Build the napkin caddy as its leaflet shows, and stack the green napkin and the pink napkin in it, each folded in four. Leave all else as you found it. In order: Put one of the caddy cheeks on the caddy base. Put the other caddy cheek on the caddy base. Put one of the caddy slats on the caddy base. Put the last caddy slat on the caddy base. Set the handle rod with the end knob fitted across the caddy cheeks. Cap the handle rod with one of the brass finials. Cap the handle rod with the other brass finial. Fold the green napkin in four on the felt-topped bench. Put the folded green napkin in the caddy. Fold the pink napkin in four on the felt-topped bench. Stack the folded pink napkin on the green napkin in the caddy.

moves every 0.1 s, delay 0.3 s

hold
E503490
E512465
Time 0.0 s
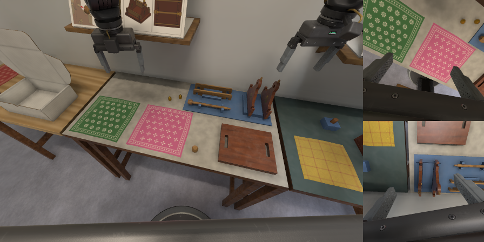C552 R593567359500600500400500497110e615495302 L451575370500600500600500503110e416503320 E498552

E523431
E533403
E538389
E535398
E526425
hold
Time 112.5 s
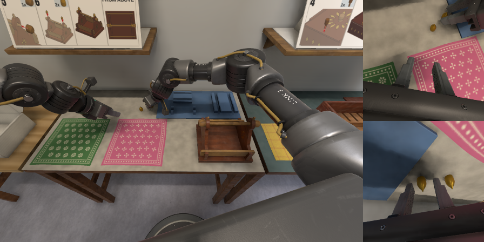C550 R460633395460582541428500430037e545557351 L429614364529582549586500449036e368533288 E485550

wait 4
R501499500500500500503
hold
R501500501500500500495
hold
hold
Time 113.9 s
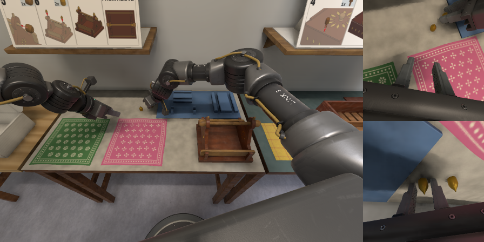C550 R460633396460582541428500430027e544557351 L429614364529582549586500449036e368533288 E485550

R500500500500500500497
hold
R500500500500500500497
hold
R500500500500500500491
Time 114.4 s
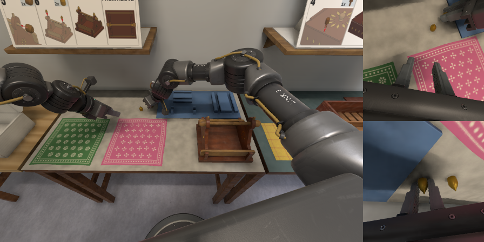C550 R460633396460582541428500430018e544557351 L429614364529582549586500449036e368533288 E485550

R500500500500500500491
R500500500500500500491
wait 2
R501496500
R502491499
R502487499
R502486499
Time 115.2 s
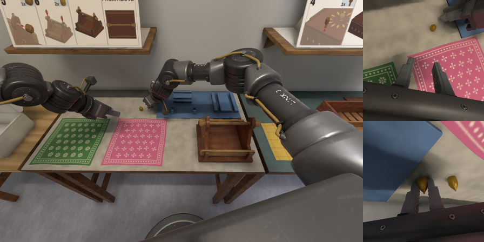C550 R460633396460582541428500430017e544557351 L429614364529582549586500449036e368533288 E485550

R502486499
R504486498500499500500
R510485496500498500500
R517483493500497500500
R524480489499496500500
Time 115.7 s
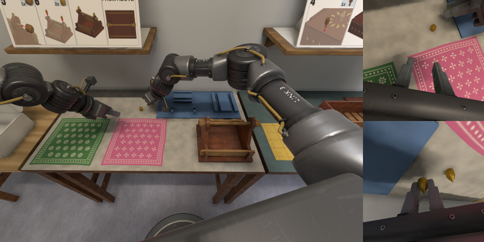C550 R461627395460582541428500430017e547553351 L429614364529582549586500449036e368533288 E485550

R528478485499495500500 L501500500
R531477484500494500500e537481501 L503501502
R532477484500494500500 L506503506
R532476484500494500500 L509505510
R532476484499494500500 L512507512
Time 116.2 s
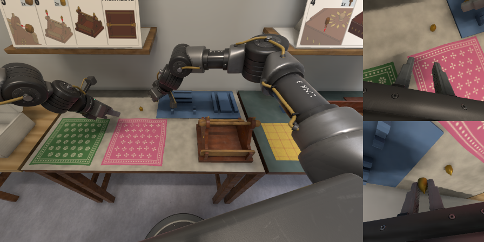C550 R469619391458582539432500426017e558548352 L429614364529582549586500449036e368533288 E485550

R532476485499494500500 L513507514
R534476485499493500500 L514507515
R536479484500492500500 L513508515
R539480482500490500500e545487486 L512508515e517503514
R542482482500490499500 L512508515e515505513
